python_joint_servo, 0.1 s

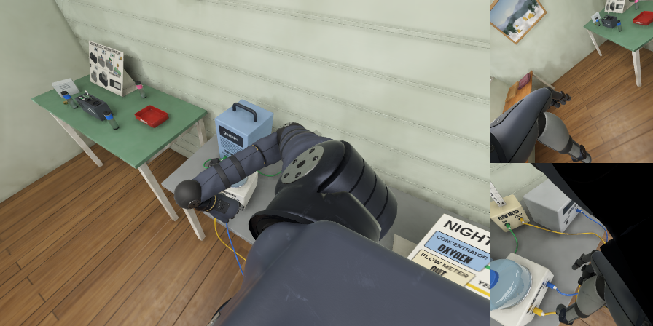R joints 34 53 -70 120 -128 114 67, 322 -325 194, 37 -42 -83, -93 -18 -32, 49, tips 15 4 122, 15 92 124, 6 44 74, -10 40 66, -21 39 60. L joints 71 52 -36 134 69 -114 62, 430 218 539, 0 0 -100, -100 0 0, 96, tips 15 12 123, 21 -106 124, 4 -106 125, -13 -107 122, -28 -104 102. Torso joints 905. Base. Head -58 50. Camera 91 -65 812, 34 -55 -77, -85 -53 0
right.servo_j([0.602, 0.926, -1.222, 2.094, -2.234, 1.994, 1.168])
right.gripper.move(0.049)
right.move_thumb(0.015, 0.004, 0.122)
right.move_index(0.015, 0.092, 0.124)
right.move_middle(0.006, 0.044, 0.074)
right.move_ring(-0.010, 0.040, 0.066)
right.move_little(-0.021, 0.039, 0.060)
left.servo_j([1.232, 0.907, -0.632, 2.343, 1.206, -1.982, 1.085])
left.gripper.move(0.096)
left.move_thumb(0.015, 0.012, 0.123)
left.move_index(0.021, -0.106, 0.124)
left.move_middle(0.004, -0.106, 0.125)
left.move_ring(-0.013, -0.107, 0.122)
left.move_little(-0.028, -0.104, 0.102)
torso.move(0.905)
base.move(0.000, 0.000, 0.000)
head.move(-1.011, 0.872)

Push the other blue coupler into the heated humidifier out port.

right.servo_j([0.741, 0.947, -1.338, 2.148, -2.137, 2.013, 1.242])
right.gripper.move(0.064)
right.move_thumb(0.016, -0.009, 0.124)
right.move_index(0.015, 0.105, 0.124)
right.move_middle(0.006, 0.043, 0.074)
right.move_little(-0.022, 0.039, 0.060)
left.servo_j([1.238, 0.904, -0.632, 2.339, 1.210, -1.987, 1.085])
torso.move(0.903)
head.move(-1.008, 0.871)
